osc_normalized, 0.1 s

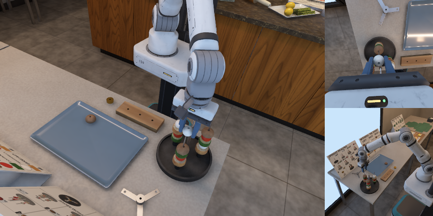R 511 397 210, 0 0 -100, 11 -99 0, 30. Base. Camera 931 534 708, -63 -35 -70, -57 82 10

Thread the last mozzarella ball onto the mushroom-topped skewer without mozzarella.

[-0.004, -0.003, -0.016, 0.000, 0.000, 0.000, 0.52, 0.000, 0.000, 0.000]
